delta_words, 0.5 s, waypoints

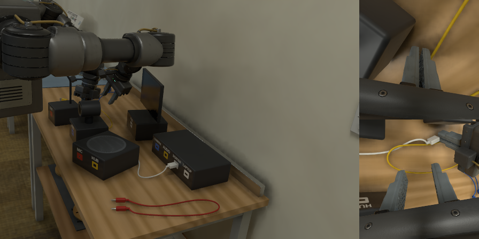R -229 495 1361, -42 85 32, -67 -53 52, 36. L -350 617 1456, -14 97 -22, 52 26 81, 3. Base. Camera 635, 4 38 92, 99 -12 0

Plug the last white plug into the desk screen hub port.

R up 1 away 1 ccw 1 L right 14 up 32 near 7 tipnear 4 cw 11 tipright 9 close 3 B500500500
